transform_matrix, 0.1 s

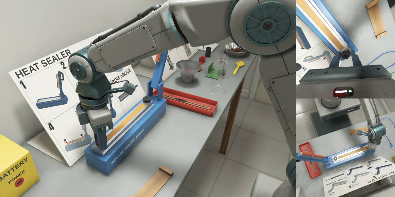R 559 105 95, 0 0 -100, -84 54 0, 35. Camera 204 443 544, 43 -71 -55, -85 -52 0
matrix: -0.537 -0.844 0.003 0.559 -0.844 0.537 0.004 0.105 -0.005 -0.001 -1.000 0.095; gripper: 0.035

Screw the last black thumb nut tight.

matrix: -0.043 -0.999 0.001 0.559 -0.999 0.043 0.004 0.105 -0.005 -0.001 -1.000 0.096; gripper: 0.040
